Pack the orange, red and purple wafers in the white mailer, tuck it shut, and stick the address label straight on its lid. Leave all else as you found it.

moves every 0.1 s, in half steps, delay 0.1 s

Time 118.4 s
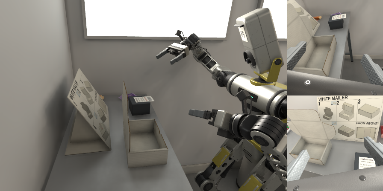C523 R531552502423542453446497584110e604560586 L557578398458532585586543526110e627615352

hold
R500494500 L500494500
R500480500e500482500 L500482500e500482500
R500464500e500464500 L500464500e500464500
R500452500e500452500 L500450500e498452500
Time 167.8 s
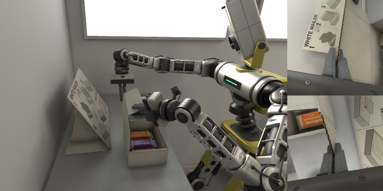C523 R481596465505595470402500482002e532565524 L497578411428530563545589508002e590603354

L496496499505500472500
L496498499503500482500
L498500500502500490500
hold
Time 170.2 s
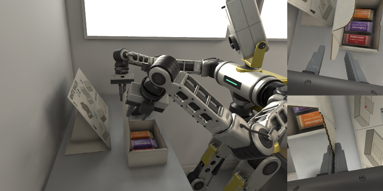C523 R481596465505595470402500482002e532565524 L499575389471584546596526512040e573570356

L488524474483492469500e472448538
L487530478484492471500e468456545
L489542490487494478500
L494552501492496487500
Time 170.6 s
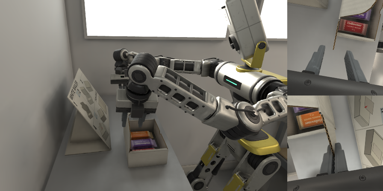C523 R481596465505595470402500482002e532565524 L496580384489593534599506516040e567560365

L494554509
L496550513498500498500
L498546514
L498542514
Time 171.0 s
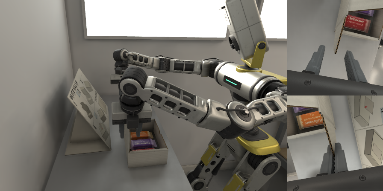C523 R481596465505595470402500482002e532565524 L495591385495595530598500517040e565564367

L499526508
hold
hold
L500498500500500500460
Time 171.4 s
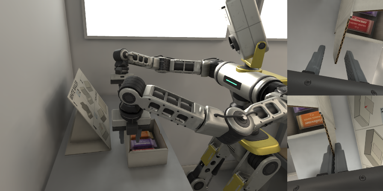C523 R481596465505595470402500482002e532565524 L494597387495595530598500517040e566567367

hold
L500500500
hold
hold
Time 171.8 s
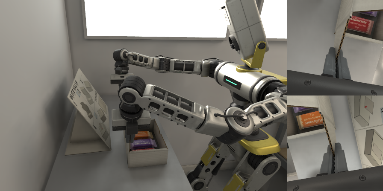C523 R481596465505595470402500482002e532565524 L494596387495595530598500517002e566567367

hold
R502500500500502500500 L502500500500498500500
R506500499500510502500 L506500501500490500500
R512500500500520502500 L512500504502480502500
R516500501500530502500 L515500505502470502500
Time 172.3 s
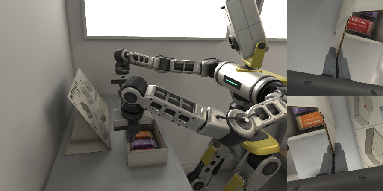C523 R481596465503595469401499488002e533565526 L495596387493595530598501522002e566568365

R518502501498536502500 L517502507502466502500
R520502499498536502500 L517502509502464502500
R520502499498536502500 L519502509502462502500
R519502497498538502500 L516502511502462502500
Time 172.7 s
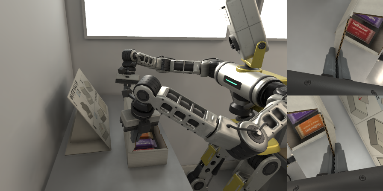C523 R485597466495595469400497510002e534567533 L498597388484595527590503543002e572573358

R519502495498538502500 L516502511502462502500
R517502495498538502500 L514502512502464502500
R517502493498536502500 L514502512502464502500
R517502493498536502500 L514502514502462502500e511518494
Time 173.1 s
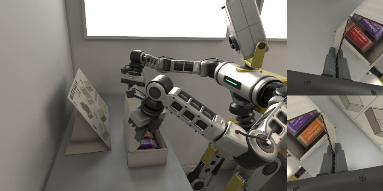C523 R489597465484594470407496536002e536569538 L502597390475594522575505566002e576577354

R518502491498536502500 L514502514504462503500
R516502490498538502500 L512502514504464503500
R516502488498538502500 L510502516504464503500
R514502488498536502500 L510502516504464503500
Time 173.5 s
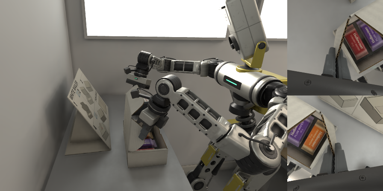C523 R493597463474593475423495563002e536569539 L505597393466593515551505586002e578580353

R514502488496536501500 L509502518503464505500
R514502488495536503500 L507502517503464505500
R514502486495536503500 L507502517504464503500
R511502484496536501500 L505502517504464503500
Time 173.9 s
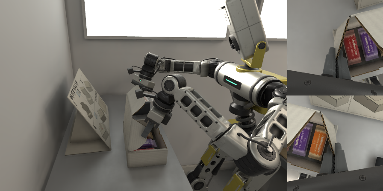C523 R496598461465592480442496582002e536569537 L507598396461592507526504596002e578581353

R511502484496536501500 L505502517504462503500
R509502485496536501500 L503502519503462505500e488498512
R509502485495536503500 L503502519503464505500e488492510
R507502483495538503500 L501502518503464505500e488490510
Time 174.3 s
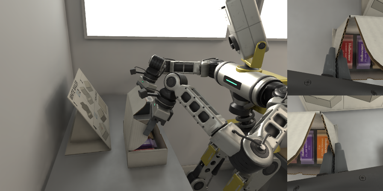C523 R498598457460591487466498594002e534569533 L508598400458591497498502600002e576582356

R509504485495536503500 L501504516503466505500e489486508
R511508492494524511500 L506508513502478512500e503492492
R516514499494510521500 L513514508498490522500e520504479
R518518501494502527500 L517520505495496528500e528520476
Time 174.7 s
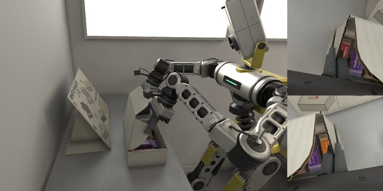C523 R500599455451587493487501599002e533570528 L509599403452587490479499598002e575580356

R518522503495500530500 L520522503495498530500
R518524503495498530500 L518524503493502529500
R517522505497496530500 L518524501491504529500
R515524507497494528500 L516524501492506527500
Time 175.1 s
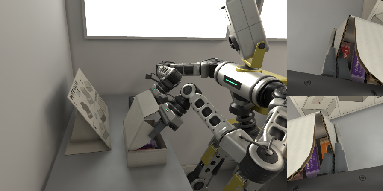C523 R503603455435576490487502599002e535574532 L512603404436576487478498598002e581585351

R513524506497494528500 L514524500492506527500
R510520504498496524500 L510520500492506523500
R508514503499496516500 L508516499495504515500
R504508501501498508500 L504508499497502508500
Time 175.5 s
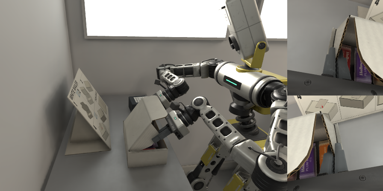C523 R506608457421559486483500598002e536579535 L515608404421559486483500599002e588590347

L502504500
hold
hold
L500502500500500500540
L500502500500500500540
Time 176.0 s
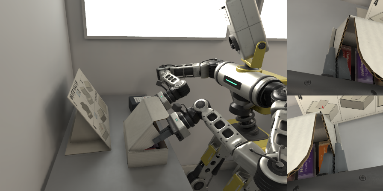C523 R506609457419557486482499598002e537580535 L516609404419557486483501599002e590591347

L500500500500500500530
hold
R500502500
hold
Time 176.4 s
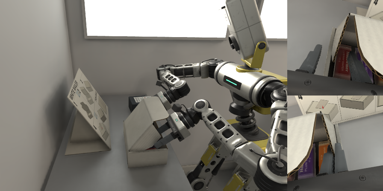C523 R506609457419557486482499598002e537579535 L516609404419557486484501599052e590591347

L510502500497500493500
L532510501492502485500
L548512492492504476500
L548510469493508470500
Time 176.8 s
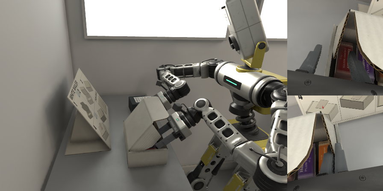C523 R506609457419557486482499598002e537579535 L517609404421560485484503599052e590590347

L535500449497514469500
L518486438501520470500
L509470447502526476500
L503458470499532484500
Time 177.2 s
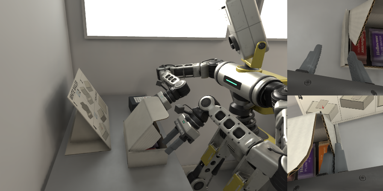C523 R506609457419557486482499598002e537579535 L526611396434574488493509599052e598584340

L501454492496536489500
L499450504495538493500
L501450506495538495500
L501450508494538497500
